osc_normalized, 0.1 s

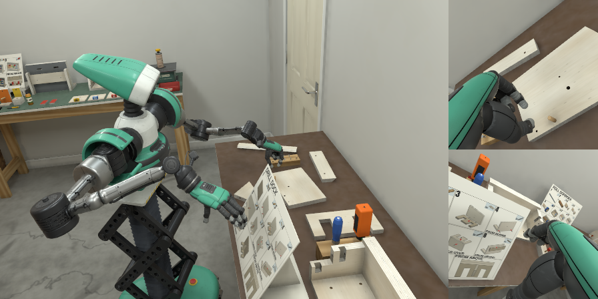R 449 -352 297, 17 -3 -99, 98 -8 17, 96, tips 15 -12 123, 21 106 124, 4 106 125, -13 107 122, -28 104 102. L 512 294 95, 3 1 -100, -90 -43 -3, 8, tips 14 -30 124, 15 -63 125, 6 -44 74, -10 -40 66, -22 -39 60. Base. Camera 699 -1136 971, -25 84 -48, 97 24 -8

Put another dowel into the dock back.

[0.000, -0.003, -0.002, 0.000, 0.000, 0.000, -1.00, 0.000, 0.000, 0.000, 0.000, 0.000, 0.000, 0.000, 0.000, 0.000, 0.000, 0.000, 0.000, 0.000, 0.000, 0.000, -0.004, 0.095, 0.003, -0.004, 0.009, 0.115, 0.83, 0.000, 0.000, 0.000, 0.000, 0.000, 0.000, 0.000, 0.000, 0.000, 0.000, 0.000, 0.000, 0.000, 0.000, 0.000, 0.000, 0.000, 0.000]
